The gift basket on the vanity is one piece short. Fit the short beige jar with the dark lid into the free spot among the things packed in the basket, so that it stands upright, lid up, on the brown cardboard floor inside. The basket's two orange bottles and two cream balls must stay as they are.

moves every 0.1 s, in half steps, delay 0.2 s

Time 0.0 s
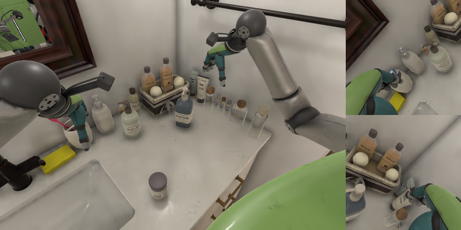C542 R538586397502600501462500593096t515488623i521606624m504606625r487607622l472604602e599598349 L441582331504600505539503408096t515512623i521394624m504394625r487393622l472396602e398569247

hold
Rm500498500
Ri498500500m500481499r500489501l500498501
Ri496500500m500456485r500458494l502476507
Ri495500500m502445462r502436467l506446496
Rm502458456r503448447l507439468
Ri498500500m502482468r502476456l504462454
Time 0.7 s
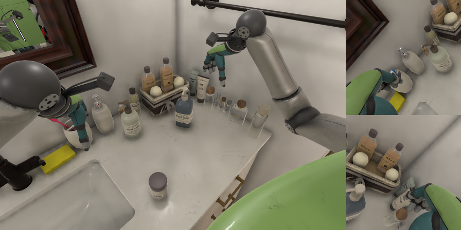C542 R538586397502600501463500593086t515488623i518605624m504573618r487578620l473590608e599598349 L441582331504600505539503408096t515512623i521394624m504394625r487393622l472396602e398569247

Rl502488463
Rm500499494l500500483
Ri500499500m500500496r500501495l501500494
R494500490t500506501i500494501e504498501
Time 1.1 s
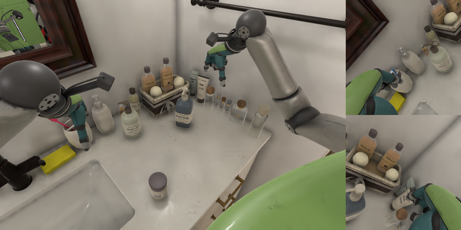C542 R538586397502600501463500593072t515488623i516605624m506544578r490539571l478539563e599598349 L441582331504600505539503408096t515512623i521394624m504394625r487393622l472396602e398569247

R483502474500498502500t500511501i499489501e510494502
R472502453497494503500t500512501e517488506
R461502436495492505500t500506500i500493500e523478509
R454504424494490509500t500505500i500496500e524472512
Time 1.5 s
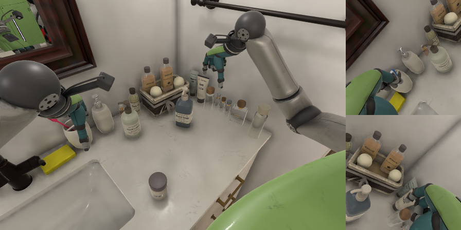C542 R535586393501600501461500592059t515496624i515596625m506544575r490540566l479539559e600597349 L441582331504600505539503408096t515512623i521394624m504394625r487393622l472396602e398569247

R451504419493488511500t500508501i501491501m500500499r500500499e520470511
R448504414491486510500t500502500i500498500r500500499e514468511
R448504414489484512500i500501500r501500500e509466512
R446506412489482514500r500500501e498480510
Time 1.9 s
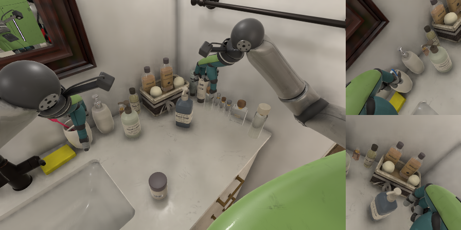C542 R525587376495600497454501589047t515504625i515588626m506544574r490540566l479539559e605592351 L441582331504600505539503408096t515512623i521394624m504394625r487393622l472396602e398569247

R448508414489482514500
R447514416489482514500
R449522419489482512500
R450528421491482512500
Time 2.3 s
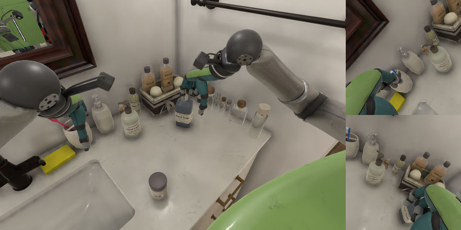C542 R512589357487598488443502582050t515503624i515591625m506544574r490540567l479539559e604588353 L441582331504600505539503408096t515512623i521394624m504394625r487393622l472396602e398569247

R450534421491482514500
R450544421491482512500
R451550425491484512500
R456554433491486510500
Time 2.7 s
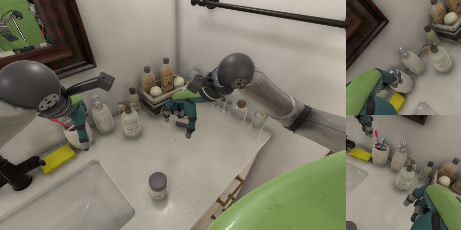C542 R500596338480596479432502573050t515502624i515591625m506544574r490540567l479539559e596597350 L441582331504600505539503408096t515512623i521394624m504394625r487393622l472396602e398569247

R462554440494488509500
R468550450494492507500
R474544459495494505500
R482532469497496503500
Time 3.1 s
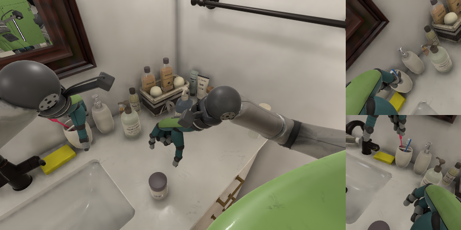C542 R491607324476593472425500566050t515502624i515591625m506544574r490540567l479539559e591608343 L441582331504600505539503408096t515512623i521394624m504394625r487393622l472396602e398569247

R487524476499496504500
R491516486500498502500
hold
hold
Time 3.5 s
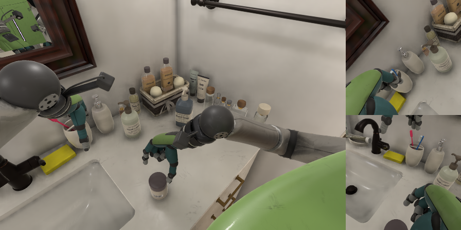C542 R487614317474592469423500563050t515502624i515591625m506544574r490540567l479539559e590613338 L441582331504600505539503408096t515512623i521394624m504394625r487393622l472396602e398569247

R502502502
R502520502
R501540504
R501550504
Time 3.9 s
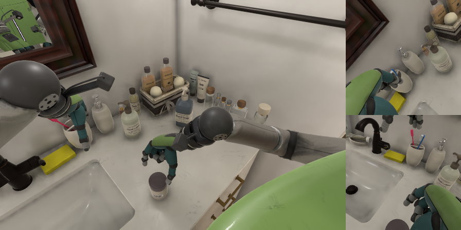C542 R487615317474592469423500563050t515502624i515591625m506544574r490540567l479539559e590614338 L441582331504600505539503408096t515512623i521394624m504394625r487393622l472396602e398569247

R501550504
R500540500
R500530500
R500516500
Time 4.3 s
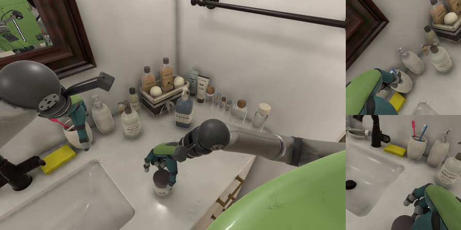C542 R487625318475592469423500563050t515502624i515591625m506544574r490540567l479539559e595618334 L441582331504600505539503408096t515512623i521394624m504394625r487393622l472396602e398569247

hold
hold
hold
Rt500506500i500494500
